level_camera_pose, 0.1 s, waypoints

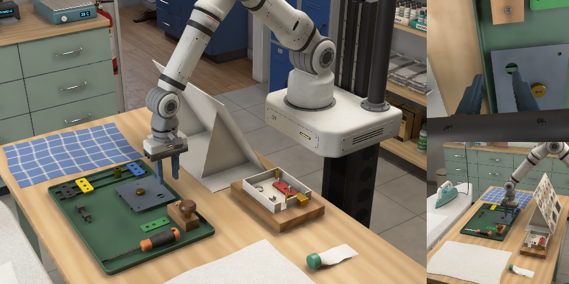R -144 859 1399, 0 100 -1, -85 0 -52, 35. Base. Camera 933, -1 47 88, 100 2 0
R464715600500600499415500448035 B500500500

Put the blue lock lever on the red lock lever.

R449717619500600499415500448035 B501500500
